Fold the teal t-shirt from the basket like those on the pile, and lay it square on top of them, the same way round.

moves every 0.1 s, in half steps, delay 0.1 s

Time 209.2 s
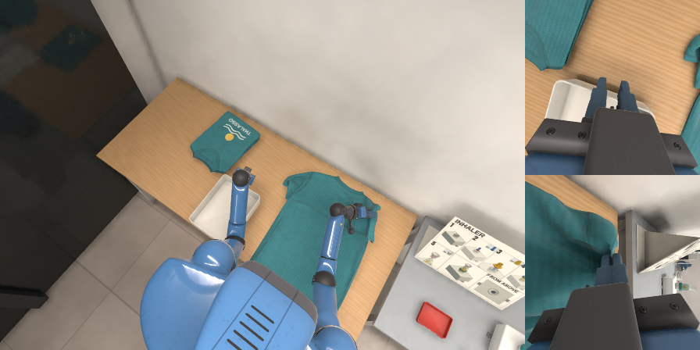C564 R636864366588548505548414485003e564844286 L480856418506588547590516458020e467856330

R494488502478506476500
R496492501482504481500
R497494500488502486500
R498496501494500492500
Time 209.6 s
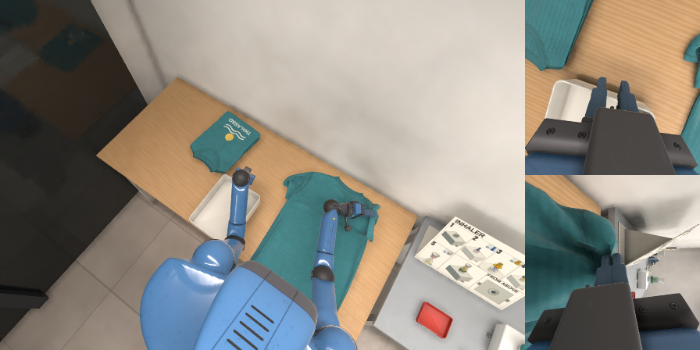C564 R635862367594533496533406497003e563840291 L480856418506588547590516458020e467856330

hold
hold
hold
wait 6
R497506502
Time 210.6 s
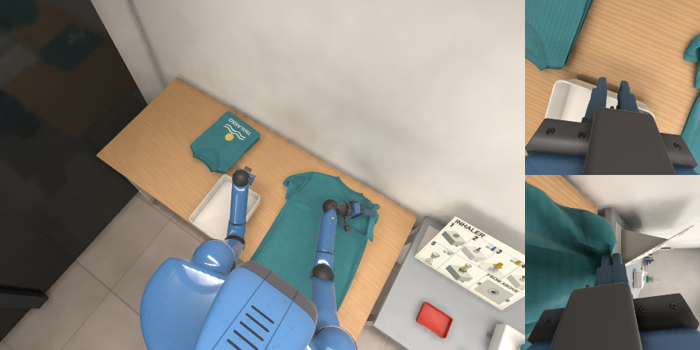C564 R635861367595531495531405498003e562839292 L480856418506588547590516458020e467856330

R493514507
R486522515501500502500
R481530518503498505500
R479534519510496508500
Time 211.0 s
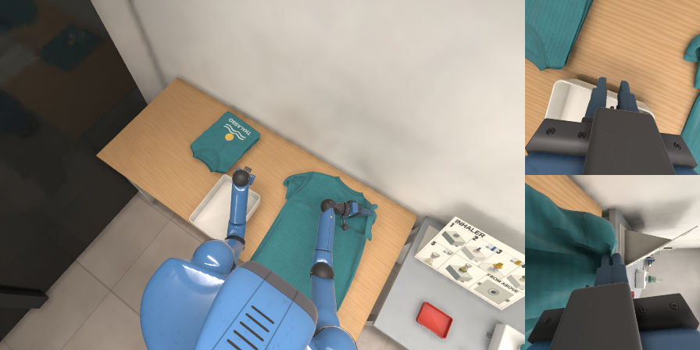C564 R633865369595532496532405498003e562838294 L480856418506588547590516458020e467856330

R478536518515496511500
R475534517516496513500
R475534517515494514500
R475534517515494514500
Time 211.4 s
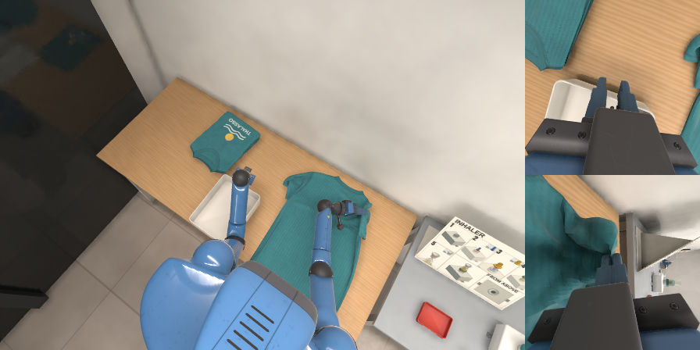C564 R628873373592540502540409488003e561837294 L480856418506588547590516458020e467856330

R477534519516496513500
R475532520518496515500
R473528521515496519500
R473526521514496520500
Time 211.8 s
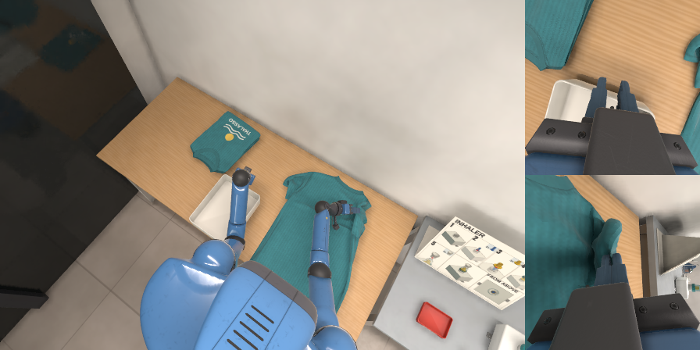C564 R622881378587549511550416479003e559838294 L480856418506588547590516458020e467856330

R475524520515496521500
R474522518515498521500
R474520518515498521500
R479516515511498516500
